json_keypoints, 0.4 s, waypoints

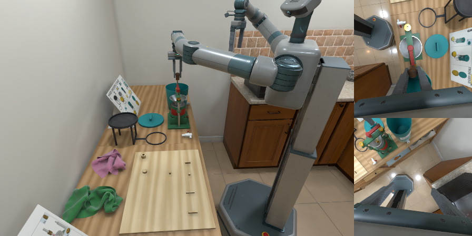R 395 -275 514, 0 0 -100, -19 -98 0, 128. L 725 -56 334, 0 0 -100, 86 51 1, 29. Base. Camera 93 1114 771, 41 -76 -51, -88 -47 -1
{"right": {"points": [395.3, -274.3, 634.4, 409.3, -202.0, 514.3, 381.5, -347.3, 514.6]}, "left": {"points": [724.1, -56.5, 454.3, 745.6, -43.5, 334.4, 703.4, -68.6, 334.2]}, "base": [0.0, 0.0, 0.000]}

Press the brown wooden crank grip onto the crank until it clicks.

{"right": {"points": [395.3, -274.1, 634.5, 409.4, -201.9, 514.2, 381.5, -347.2, 514.7]}, "left": {"points": [727.1, -60.7, 453.1, 735.8, -53.9, 333.2, 717.7, -64.7, 333.1]}, "base": [0.1, 0.0, 0.000]}
